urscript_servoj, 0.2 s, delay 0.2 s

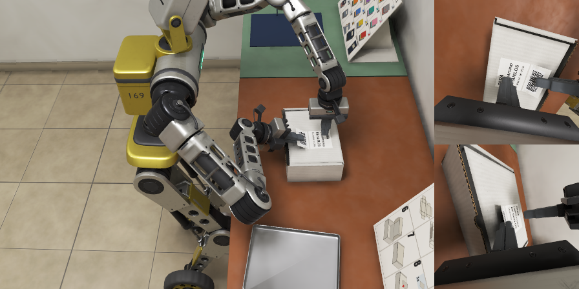R joints 53 33 -102 128 164 79 -173, 393 -23 94, 83 30 -48, 50 2 87, 0. L joints 110 -4 -135 75 128 -56 151, 473 -10 117, 0 1 -100, -100 -4 0, 0. Torso joints 387. Base. Camera 298 -1066 1221, -11 67 -74, 99 8 -7
servoj([0.9192, 0.5815, -1.7732, 2.2275, 2.8611, 1.3766, -3.0115]) # right
rq_move(254) # right
servoj([1.9249, -0.0688, -2.3578, 1.3143, 2.2385, -0.9709, 2.6289]) # left
rq_move(255) # left
set_torso([0.387])
set_base([0.000, 0.000, 0.0000])

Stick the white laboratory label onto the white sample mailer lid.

servoj([0.9195, 0.5824, -1.7726, 2.2262, 2.8625, 1.3736, -3.0097]) # right
servoj([1.8736, -0.0794, -2.3503, 1.2901, 2.1948, -0.9607, 2.6621]) # left
rq_move(254) # left
set_base([0.000, 0.000, -0.0001])
